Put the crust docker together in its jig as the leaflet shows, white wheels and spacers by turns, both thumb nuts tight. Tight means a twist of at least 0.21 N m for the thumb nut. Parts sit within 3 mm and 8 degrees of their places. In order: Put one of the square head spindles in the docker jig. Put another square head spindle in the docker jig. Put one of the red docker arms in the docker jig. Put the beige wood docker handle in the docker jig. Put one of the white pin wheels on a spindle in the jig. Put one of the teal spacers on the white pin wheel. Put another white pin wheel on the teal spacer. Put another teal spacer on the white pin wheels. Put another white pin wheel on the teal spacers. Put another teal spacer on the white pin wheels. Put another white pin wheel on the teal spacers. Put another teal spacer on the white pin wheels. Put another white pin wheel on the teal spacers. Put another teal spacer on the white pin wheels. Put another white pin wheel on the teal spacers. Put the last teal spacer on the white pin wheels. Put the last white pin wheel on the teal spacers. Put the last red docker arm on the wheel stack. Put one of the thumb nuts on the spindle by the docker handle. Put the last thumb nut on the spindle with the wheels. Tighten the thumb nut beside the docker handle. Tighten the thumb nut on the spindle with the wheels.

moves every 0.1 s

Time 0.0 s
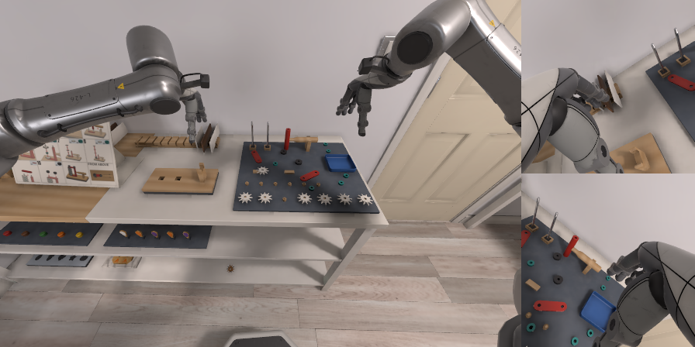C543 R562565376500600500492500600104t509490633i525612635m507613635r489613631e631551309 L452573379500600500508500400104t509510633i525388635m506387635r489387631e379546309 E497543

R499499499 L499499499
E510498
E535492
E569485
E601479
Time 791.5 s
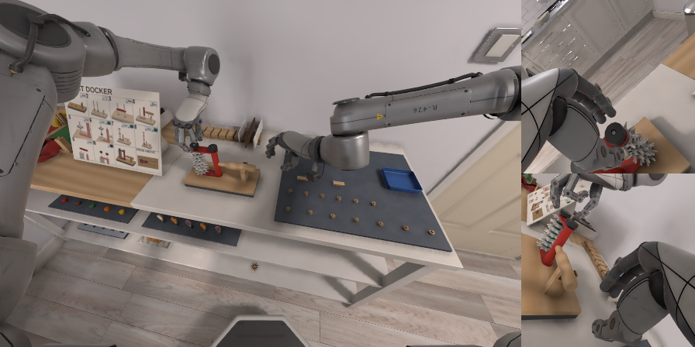C546 R512602363471591531437458565040t514523634i526579635m507579636r489543571e619526314 L445593376499600500530501596042t514478634i525420636m506420636r489457571e417521329 E500546

L499502498500456499500e484515500
L499502498500461499500
L499501499501468500500
L499502498501476500500
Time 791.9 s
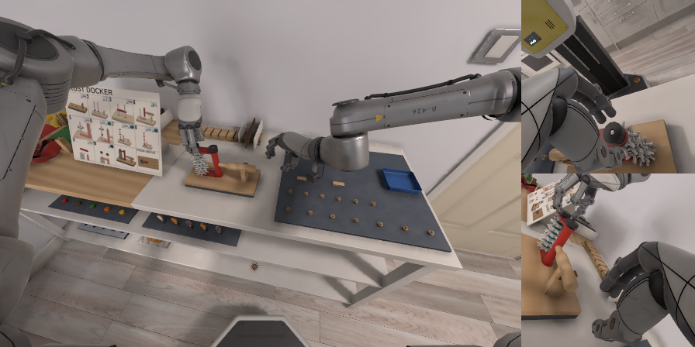C546 R512602363471591531437458565040t514523634i526579635m507579636r489543571e619526314 L445595376499600500477500597042t514478634i525420636m506420636r489457571e410526328 E500546

L499501498500482499500
L500501498500491499500
L500500499500497499500
hold
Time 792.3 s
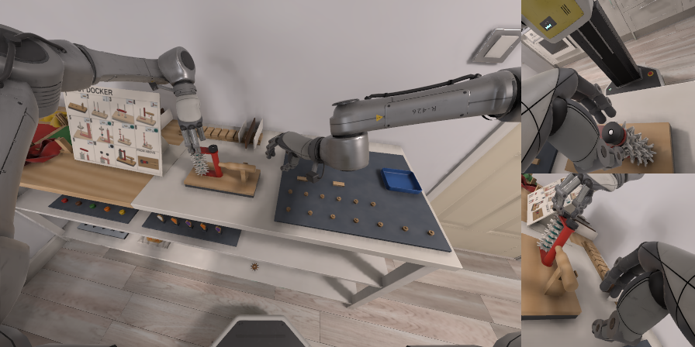C546 R512602363471591531437458565040t514523634i526579635m507579636r489543571e619526314 L445596376500600499466501594042t514478634i525420636m506420636r489457571e406526326 E500546

hold
Li500502500m500502500
Lt501496501i500505500m500505500
Li500505500m500505500
Li500505500m500505500
Lt501495500i500505500m500505500
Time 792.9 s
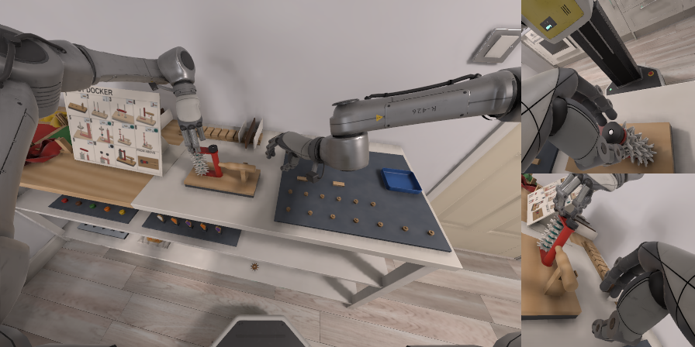C546 R512602363471591531437458565040t514523634i526579635m507579636r489543571e619526314 L445596376500600499466501594034t514475634i525425636m506425636r489457571e406527326 E500546

Lt501495500i500505500m500505500
Lt501494500i500505500m500505500
Lt501495500i500506500m500505500
Lt500500499i500501500m500506500
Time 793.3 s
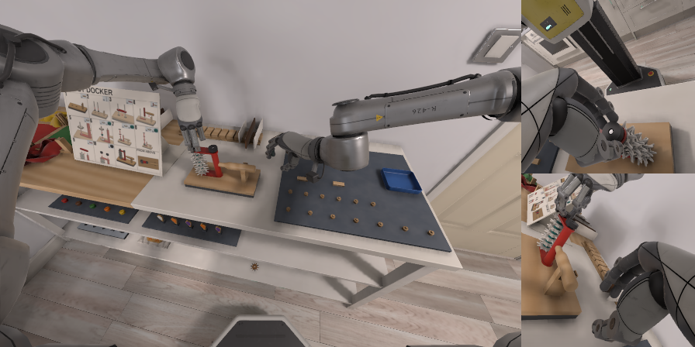C546 R512602363471591531437458565040t514523634i526579635m507579636r489543571e619526314 L445596376500600499466501594024t515471635i526431636m506431636r489457571e406527326 E500546

Lt501491498i499504499m500503499
Lt502476492i498510496m500509495r500499498
Lt504464486i498516494m500514492r501500497
Lt504466487
Lt504467487i498517494m499516493r500500497
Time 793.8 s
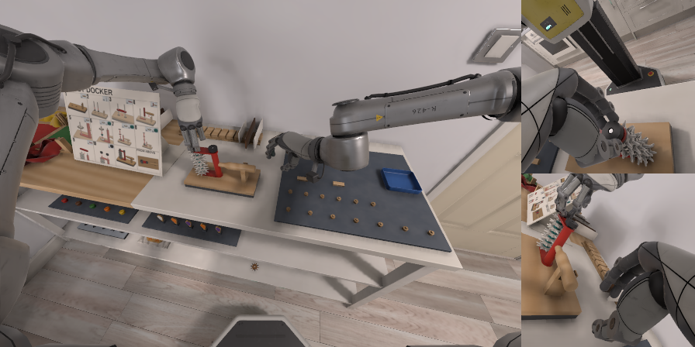C546 R512602363471591531437458565040t514523634i526579635m507579636r489543571e619526314 L445596376500600499466501594020t515468634i526432635m507432635r490457568e406527326 E500546

Lt504467487r500500497
Lt504465485i496518493m499517492r500500497
Lt504464485i496519493r500499497
Lt504464485r500499497
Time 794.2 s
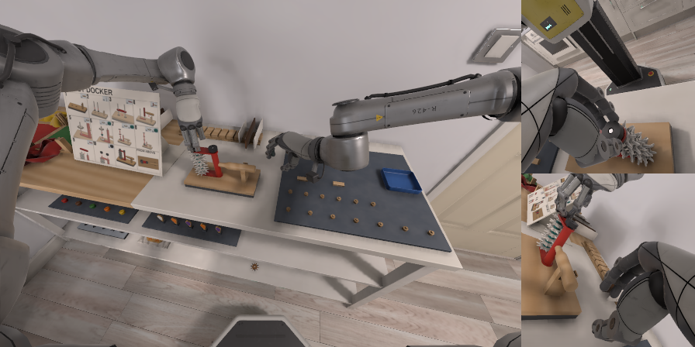C546 R512602363471591531437458565040t514523634i526579635m507579636r489543571e619526314 L445596376500600499466501594020t515468634i526432635m507432635r489456565e406527326 E500546

Lt504464485r500499497
Lt504463484r500499497
Lt504463484
L500499499501501500500t504463484r500499499
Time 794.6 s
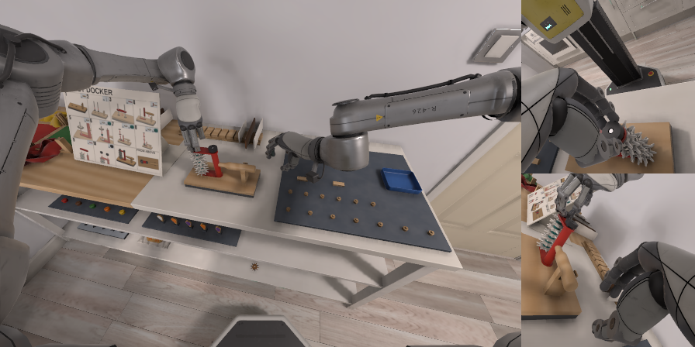C546 R512602363471591531437458565040t514523634i526579635m507579636r489543571e619526314 L445596376500600499466501594020t515468634i526432635m507432635r489455561e406527326 E500546

L500499499501503500500t504464485m499518492r500499499
L500498498500505500500t504464485
L500498498500507500500t504464484
L500499499500508500500t504463484m499517492
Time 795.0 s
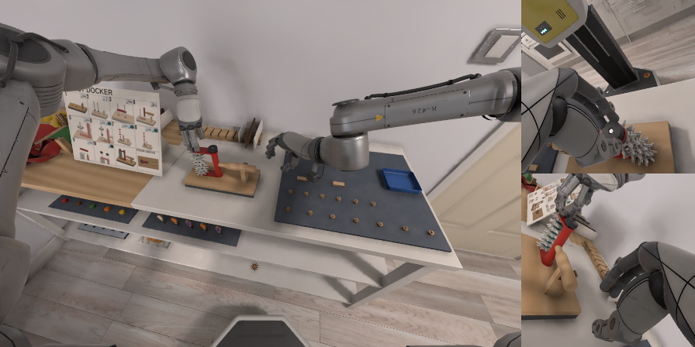C546 R512602363471591531437458565040t514523634i526579635m507579636r489543571e619526314 L445596375500600500472500596020t515468634i526432635m507432635r489454560e407526327 E500546

L500499499500510500500t504463484
L500498498500511500500t504464485
L500498498500510501500t504464485
L500499498500509501500t504464485
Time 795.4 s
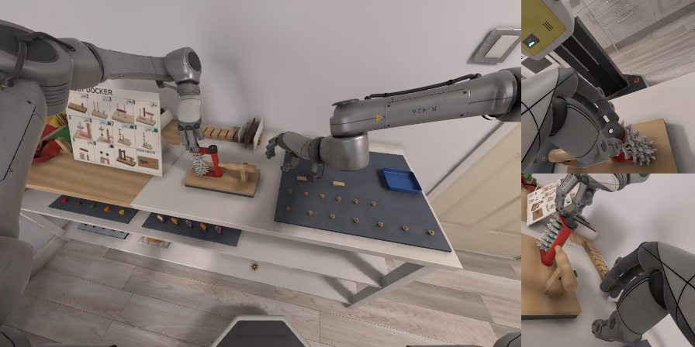C546 R512602363471591531437458565040t514523634i526579635m507579636r489543571e619526314 L445596376500600499485501599020t515468634i526432635m506432635r489454560e409526328 E500546

L500499498500508500500t504464485
L500499498501507500500t504464485
L500499499501505500500t504464485
Lt504464485
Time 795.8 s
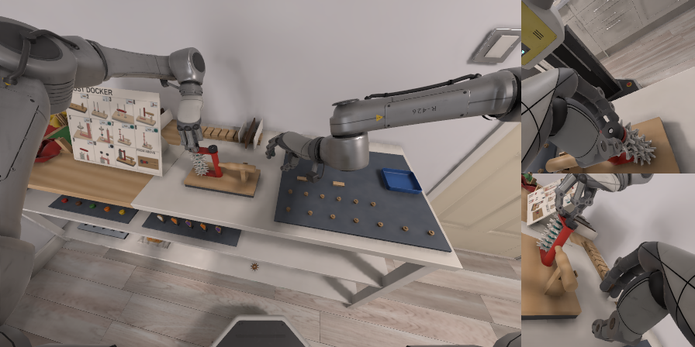C546 R512602363471591531437458565040t514523634i526579635m507579636r489543571e619526314 L445596376500600500494500600020t515468634i526432635m506432635r489454560e411526328 E500546

Lt504464485
Lt504464485
Lt504464485
L500499498500501500500t504464485
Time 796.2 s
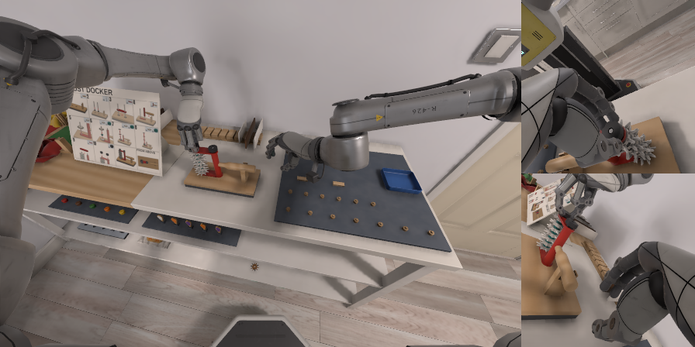C546 R512602363471591531437458565040t514523634i526579635m507579636r489543571e619526314 L445596376500600500494500600020t515468634i526432635m506432635r489454560e411526328 E500546

L500499498500503500500t504464485
L500499498500505500500t504464485
L500498498500508500500t504464485
L500499498500510500500t504464485
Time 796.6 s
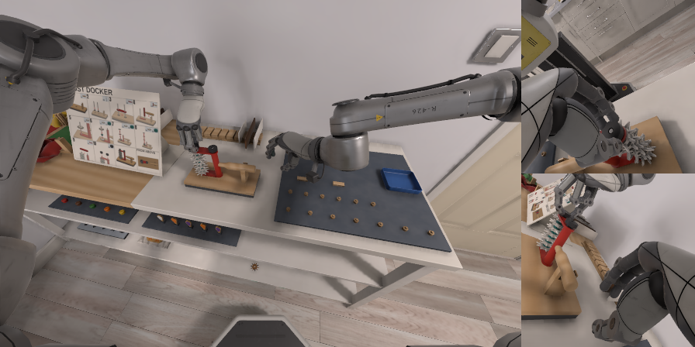C546 R512602363471591531437458565040t514523634i526579635m507579636r489543571e619526314 L445596375500600500503500600020t515468634i526432635m506432635r489454560e412525328 E500546

L500499499500513500500t504464485
L500498499500516500500t504464484i496520492
L500498498500517500500t504464484
L500499498500517501500t504464484
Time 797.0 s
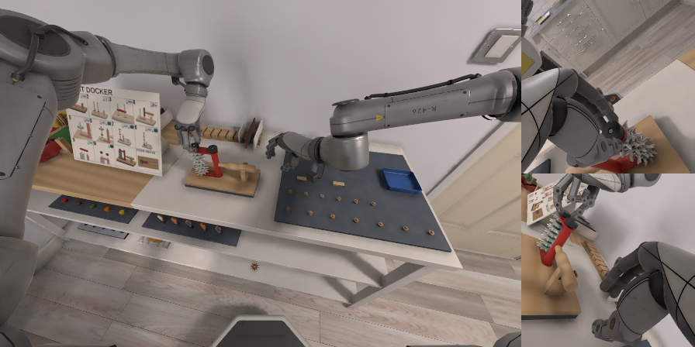C546 R512602363471591531437458565040t514523634i526579635m507579636r489543571e619526314 L444596375500600499524500597020t516468634i525431635m506432635r489454560e414524329 E500546

L500499499500515501500t504464485
L500499499500512500500t504464485
L500499498501509500500t504464485
L499499498501507500500t503464485e507497501
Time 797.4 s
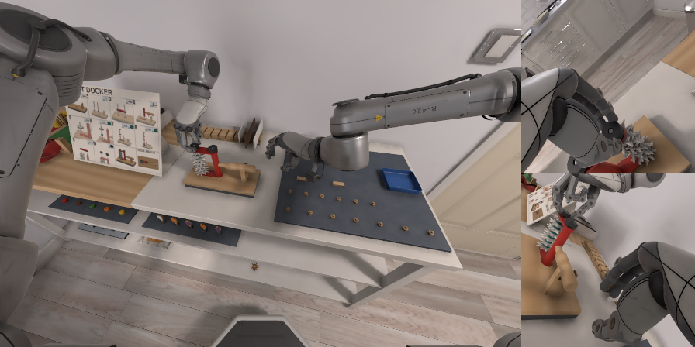C546 R512602363471591531437458565040t514523634i526579635m507579636r489543571e618526314 L444596376500600500537500593020t516468634i525431635m506432635r489454560e416523329 E500546

L499498498500505500500t503464485
L500498499t503464485
Lt503464485i498521492
Lt503464485
Lt503464485
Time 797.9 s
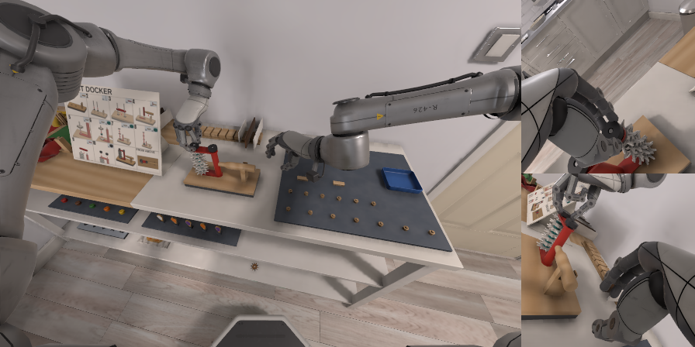C546 R512602363471591531437458565040t514523634i526579635m507579636r489543571e619526314 L445595376500600500540500592020t516468634i525431635m506432635r489454560e417521329 E500546

Lt503464485
Lt503464485
L499499498500502500500t503464485
L499499498500504500500t503464485
L500499498500505500500t503464485
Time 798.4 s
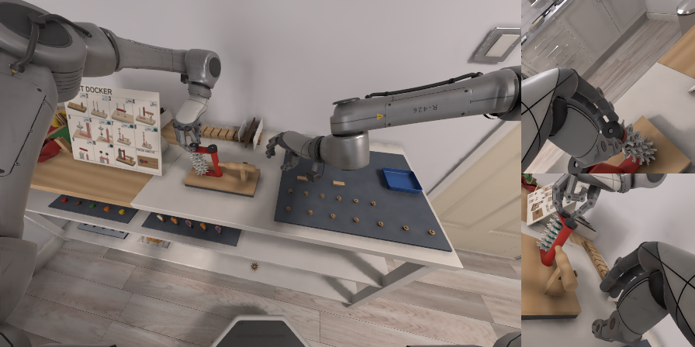C546 R512602363471591531437458565040t514523634i526579635m507579636r489543571e618526314 L444595376500600499542501591020t516468634i526431635m506432635r489454560e417521329 E500546

L500499499501506500500t503464485
L500499499501508500500t502464485
L500498498500508500500t502464485
L500498498500507500500t502464485
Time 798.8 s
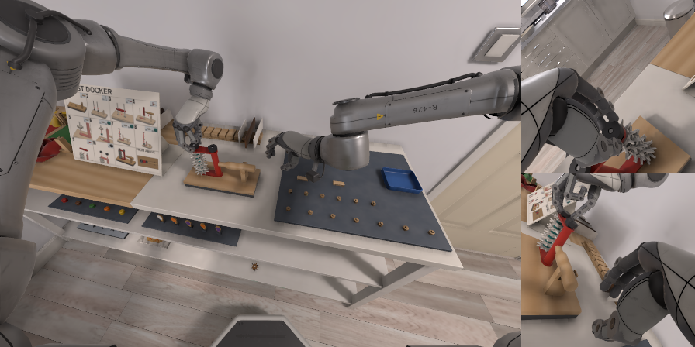C546 R512602363471591531437458565040t514523634i526579635m507579636r489543571e618526314 L445595375500600500550500587020t516468634i526431635m506432635r489454560e418520329 E500546

L499499499500506500500t502464485
L499499499500504500500t502464485
L500499498500503500500t502464485
Lt502464485
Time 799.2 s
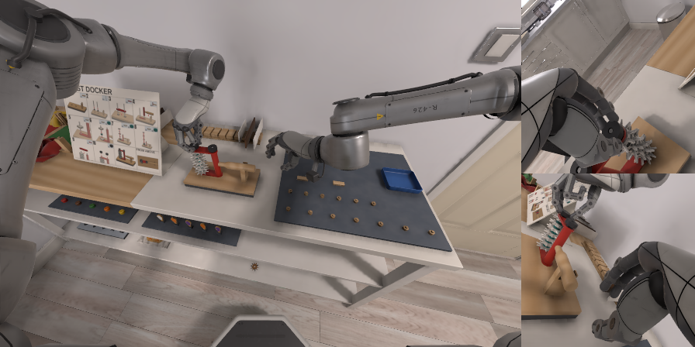C546 R512602363471591531437458565040t514523634i526579635m507579636r489543571e618526314 L445595375500600499554501584020t516468634i526432635m506432635r489454560e418520329 E500546

Lt502464485
Lt502464485
Lt502464485
Lt502464485
Lt502464485
L499499499500501500500t502464485
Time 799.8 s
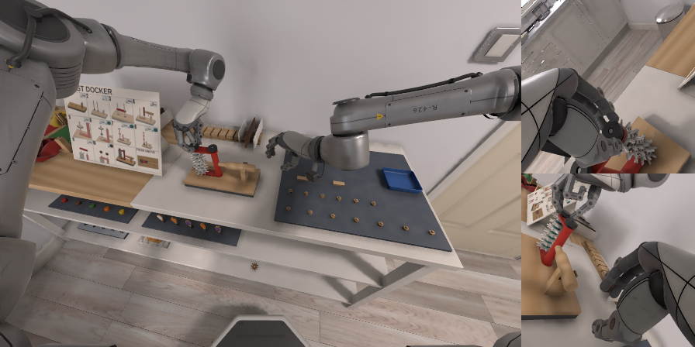C546 R512602363471591531437458565040t514523634i526579635m507579636r489543571e619526314 L445595375500600500554500584020t516468634i526432635m506432635r489454560e418519329 E500546

L499499499500503500500t502464485
L500499498500506500500t502464485
L500499498501509500500t502464485
L499499498501511500500t502464485
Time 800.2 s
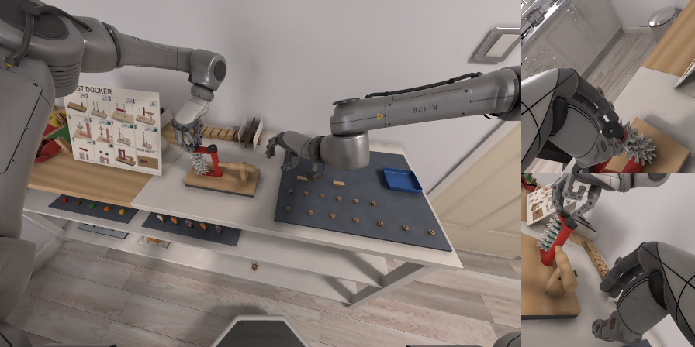C546 R512602363471591531437458565040t514523634i526579635m507579636r489543571e618526314 L445595375500600500559501581020t516468634i526432635m506432635r489454560e418518328 E500546

L499498499500514500500t502464485
L500498499500514500500t502464485
L500499499500513500500t502464485
L499498499500511500500t502464485
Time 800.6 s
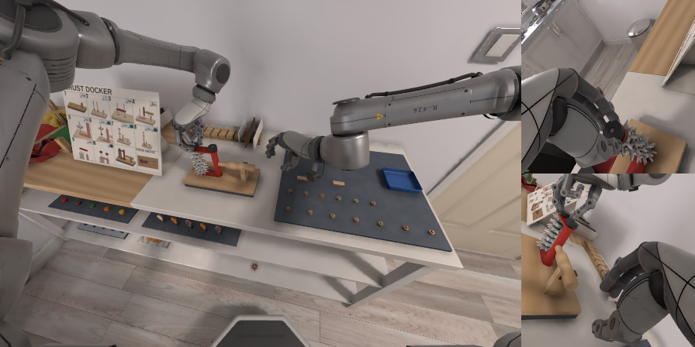C546 R512602363471591531437458565040t514523634i526579635m507579636r489543571e618526314 L445595376500600500574500568020t515468634i526431635m506434634r489454560e418516328 E500546

L499498498500508500500t501467487i497520493m500513494
L499499498500505500500t501466486i497521492
Lt502464485i496522492m500513494
Lt502464485i496522491
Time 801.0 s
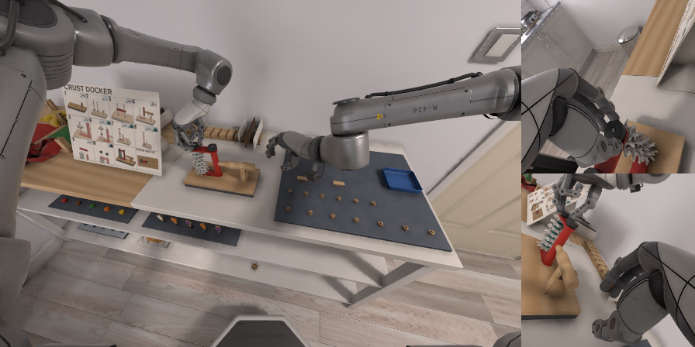C546 R512602363471591531437458565040t514523634i526579635m507579636r489543571e618526314 L444595375500600500579500562019t515468634i526431636m507435634r489454560e418515327 E500546

Lt502464485
Lt502464485
Lt502464485m499512494
Lt500481494i497511496m499506497
Lt500500499i499500500m500500501
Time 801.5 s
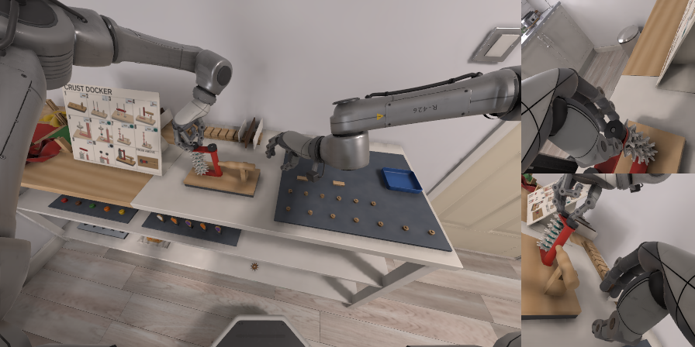C546 R512602363471591531437458565040t514523634i526579635m507579636r489543571e618526314 L444595375500600500579500562020t515469634i527431635m506435634r489454560e418515327 E500546

Lt500501500m501499500
Li500499500m501499500
Lt500499500
Lt500499500i500499500m500499500
Lt500503500i500495500m500495500r500500501
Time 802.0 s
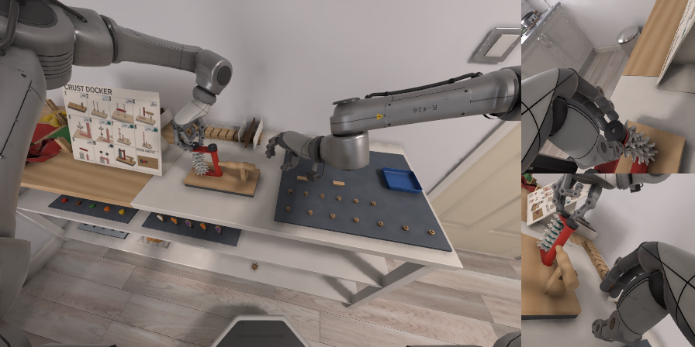C546 R512602363471591531437458565040t514523634i526579635m507579636r489543571e618526314 L444595375500600500579500561025t515472634i527429636m507432635r489454560e418515327 E500546

Lt499507500i500493500m500489500r500502505
Lt499509500i499492500m499485500r500501506
L500499499t499505500m500491500r500501506
Lm500497501r500501506
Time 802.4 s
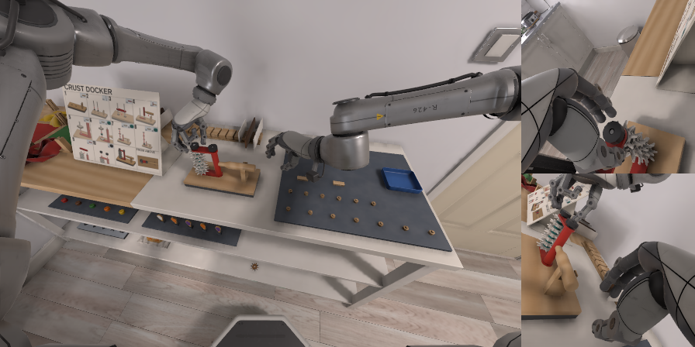C546 R512602363471591531437458565040t514523634i526579635m507579636r489543571e619526314 L444595375500600500579500561044t514479634i526421636m507419635r489455567e418515327 E500546

Lt500499500r500501505
L499498499500497500500
L499498499500492500500m500501500
L499498499500486500500
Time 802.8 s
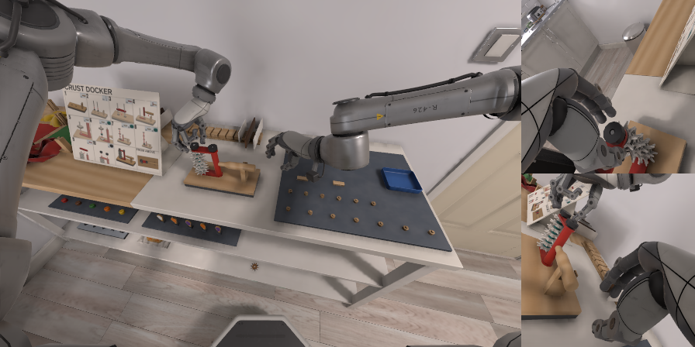C546 R512602363471591531437458565040t514523634i526579635m507579636r489543571e618526314 L444595375500600500574501567042t514478634i526420636m507420636r489456571e418516328 E500546

L500498499500481500500
L500497499500475500500
L499497499500468500500e498513504
L499498499500464500500
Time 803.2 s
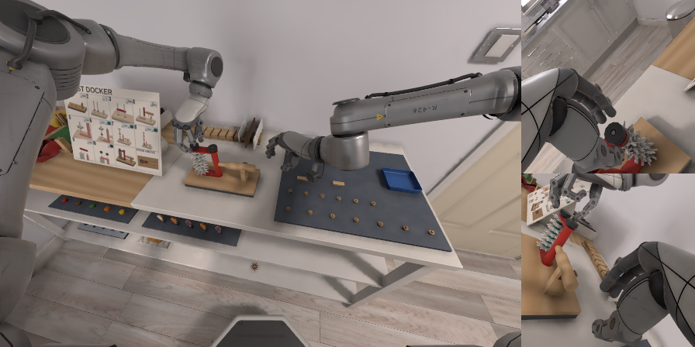C546 R512602363471591531437458565040t514523634i526579635m507579636r489543571e618526314 L444594376499600500542501591042t514478634i526420636m507420636r489456571e418520329 E500546

L499499498500463500500
L499501498500463500500
L499501499501463499500
L499501499501466499500
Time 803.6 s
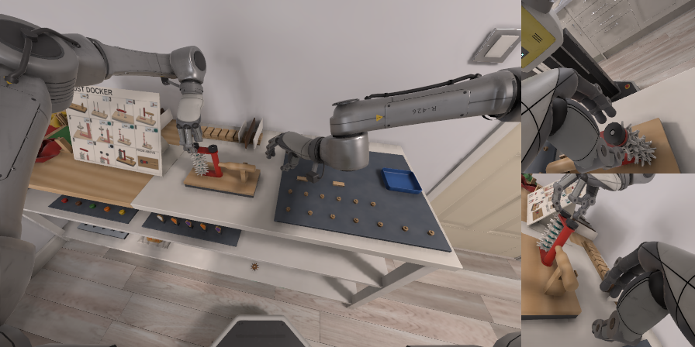C546 R512602363471591531437458565040t514523634i526579635m507579636r489543571e619526314 L444595376499600500490500599042t514478634i526420636m507420636r489456571e412525328 E500546

L500501498500471499500
L500501498500477499500
L500501499500483499500
L500501499500489500500
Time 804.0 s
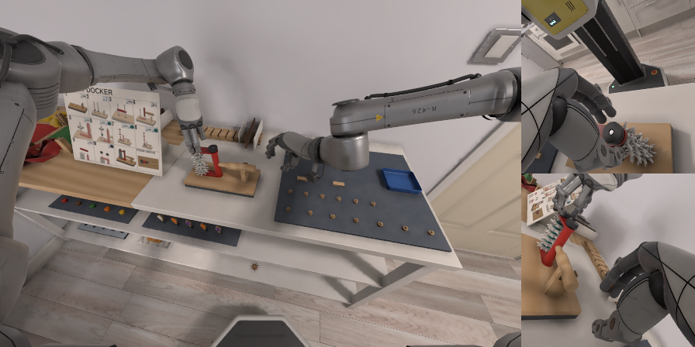C546 R512602363471591531437458565040t514523634i526579635m507579636r489543571e619526314 L445595376500600499460501592042t514478634i526420636m507420636r489456571e405527326 E500546

hold
hold
hold
Lt501496500i500504500m500504500
Lt501495500i500506500m500506500
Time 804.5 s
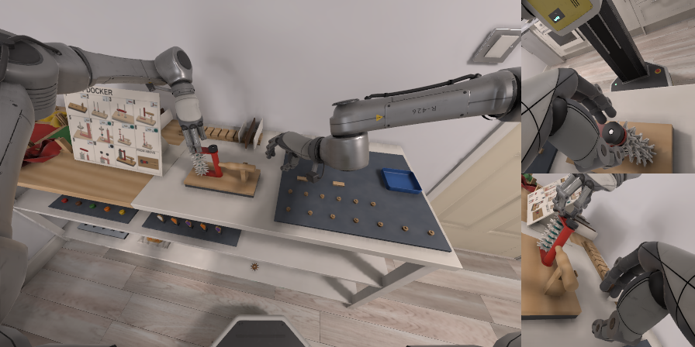C546 R512602363471591531437458565040t514523634i526579635m507579636r489543571e619526314 L445596376500600499458501591038t514477634i526422636m507422636r489456571e404527326 E500546

Lt501495500i500506500m500506500
Lt501496500i500506500m500506500
Lt501496500i500506500m500506500
Lt501496500i500506500m500506500
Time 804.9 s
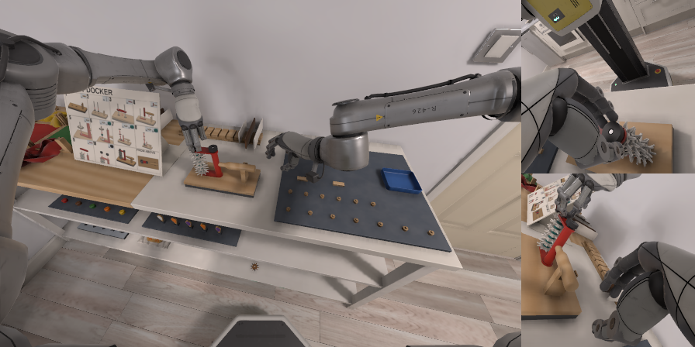C546 R512602363471591531437458565040t514523634i526579635m507579636r489543571e619526314 L445596376500600499458501591027t515472634i526429636m507429636r489456571e404527326 E500546

Lt501496500i500506500m500506500
Lt500499499i500502499m500502499
Lt501485496i499507497m499507496r500500499
Lt503471490i498513495m499513493r500500497
Lt504462484i497518493m499518491
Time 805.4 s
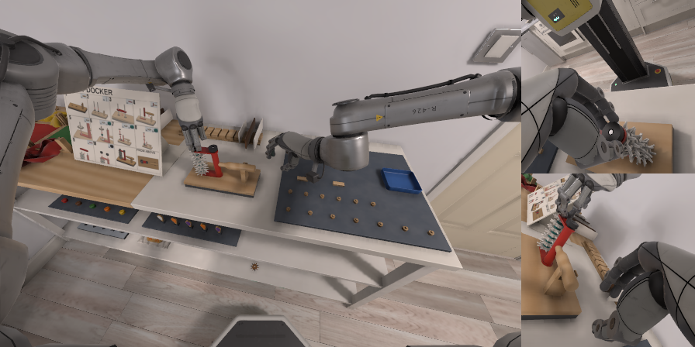C546 R512602363471591531437458565040t514523634i526579635m507579636r489543571e619526314 L445596376500600499458501591021t515470634i526432635m506432635r489456570e404527326 E500546

Lt504464485r500500497
Lt504464485i497519493r500500497
Lt504465485m499518492r500500497
Lt504465485r500500497
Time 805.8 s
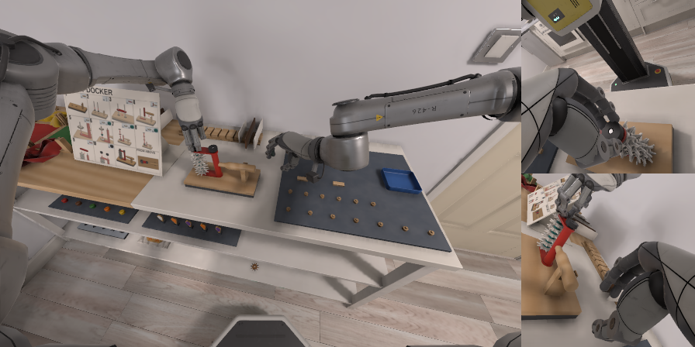C546 R512602363471591531437458565040t514523634i526579635m507579636r489543571e619526314 L445596376500600499458501591020t515469634i527433635m507432635r489456566e404527326 E500546

Lt504465485r500499497
Lt504465485r500499497
Lt504465485r500499497
Lt504465485r500499498
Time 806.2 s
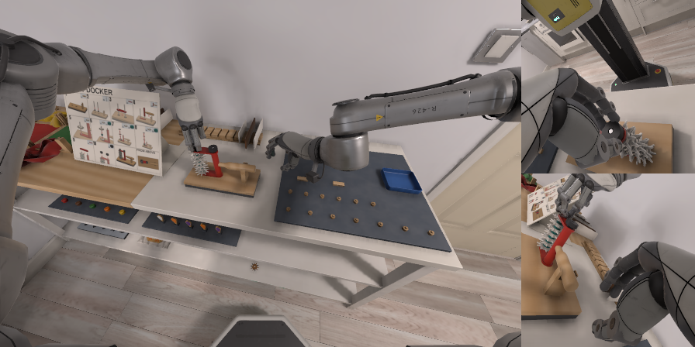C546 R512602363471591531437458565040t514523634i526579635m507579636r489543571e619526314 L445596376500600499458501591020t515468634i527433635m506432635r489455562e404527326 E500546

Lt504465485
Lt503465485r500499499
Lt503465485
Lt503465485
Lt503465485
L500498498501501500500t503465485i495519493
L500499498501502500500t503465485e505499502
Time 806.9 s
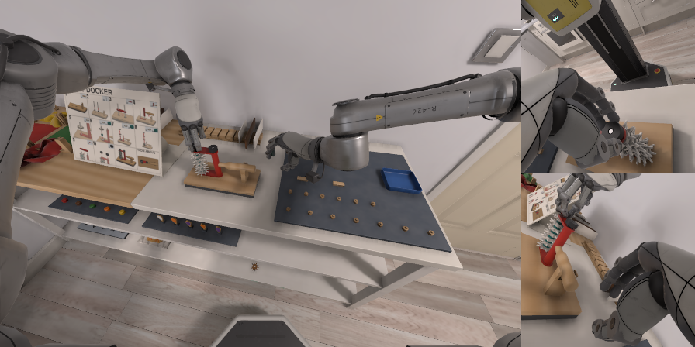C546 R512602363471591531437458565040t514523634i526579635m507579636r489543571e619526314 L445596375500600500459500591020t515469634i526433635m506432635r489454560e404527326 E500546

L500499498500504500500t503465485
L500498499500506500500t503465485
L500499499500509500500t503465485
L500499499500511500500t503465485
